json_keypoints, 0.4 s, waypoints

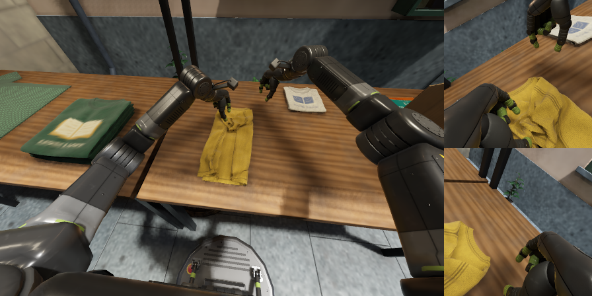R 729 -104 919, 1 17 -99, 91 41 8, 25, tips 15 19 124, 15 75 125, 6 43 74, -10 40 66, -21 39 59. L 622 49 887, -4 -26 -97, -98 18 0, 25, tips 15 -19 125, 15 -75 125, 7 -43 74, -10 -41 66, -22 -39 60. Base. Camera 133 9 1293, 60 8 -79, 11 -99 -1
{"right": {"points": [727.3, -124.3, 1037.6, 708.2, -113.3, 917.5, 749.4, -94.5, 921.2], "thumb": [15.2, 18.7, 124.5], "index": [15.1, 74.9, 125.4], "middle": [6.4, 43.3, 74.4], "ring": [-9.7, 40.0, 65.8], "little": [-20.9, 39.3, 59.4]}, "left": {"points": [626.8, 80.1, 1003.2, 599.5, 53.2, 887.3, 643.9, 45.2, 887.4], "thumb": [14.6, -18.9, 124.5], "index": [14.9, -74.9, 125.1], "middle": [6.5, -43.1, 73.7], "ring": [-9.6, -40.8, 65.7], "little": [-21.7, -39.5, 59.6]}, "base": [0.0, 0.0, 0.000]}

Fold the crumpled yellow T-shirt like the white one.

{"right": {"points": [732.5, -96.8, 1016.9, 704.6, -76.3, 899.8, 748.1, -62.5, 900.8], "thumb": [15.3, 18.3, 124.5], "index": [15.1, 75.1, 125.3], "middle": [6.3, 43.2, 73.7], "ring": [-9.8, 39.9, 65.7], "little": [-20.6, 39.3, 59.5]}, "left": {"points": [703.1, 114.0, 1021.1, 674.2, 88.8, 905.1, 718.5, 78.2, 905.3], "thumb": [14.8, -18.5, 124.6], "index": [15.2, -75.5, 125.1], "middle": [6.5, -43.1, 73.8], "ring": [-9.6, -40.8, 65.8], "little": [-21.6, -39.5, 59.7]}, "base": [-0.1, 0.0, 0.000]}
